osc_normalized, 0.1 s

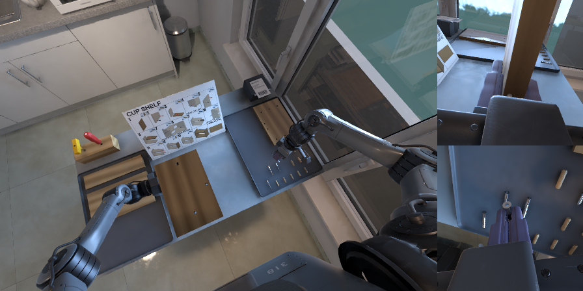R 317 -373 108, -8 23 -97, 34 -91 -24, 6. L 413 77 158, -1 -100 3, -100 1 -1, 20. Base. Camera 209 -21 964, 30 -13 -94, -40 -92 0

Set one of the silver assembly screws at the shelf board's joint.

[0.021, 0.042, 0.051, 0.054, -0.055, 0.064, 0.90, 0.000, 0.000, 0.000, 0.000, 0.000, 0.000, 1.00, 0.000, 0.000, 0.000]
